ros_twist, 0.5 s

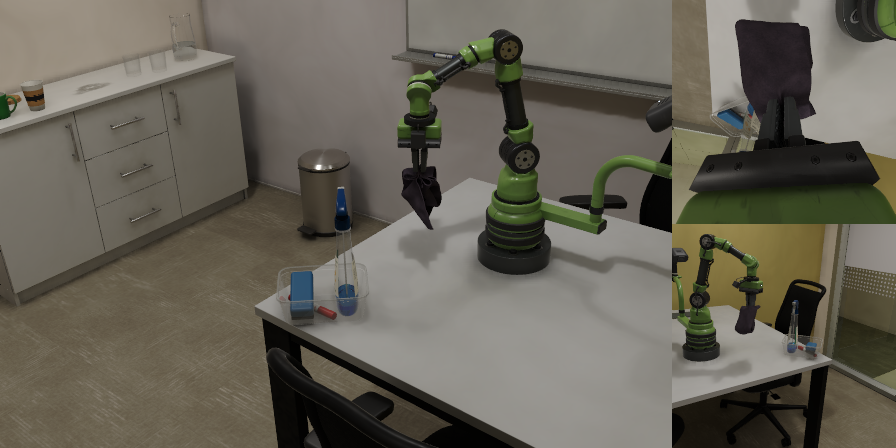R 183 -150 278, 0 0 -100, -53 85 0, 6. Camera 1471 820 960, -64 -62 -46, -67 74 -6

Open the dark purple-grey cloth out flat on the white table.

twist: {linear: {x: 0.072, y: 0.041, z: 0.017}, angular: {x: 0.01, y: 0.01, z: 0.69}}
gripper: {position: 0.005}
